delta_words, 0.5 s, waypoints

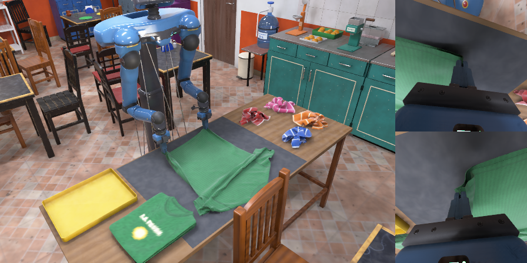R -241 1099 1439, 7 99 -8, 78 -1 63, 3. L 17 1125 1726, 7 99 -8, 70 1 71, 3. Base. Camera 1981, -2 56 83, 100 3 0

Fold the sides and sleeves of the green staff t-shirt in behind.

R left 43 down 20 near 19 tipnear 1 ccw 6 close 2 L right 1 up 2 away 3 tipaway 0 close 2 B500500500
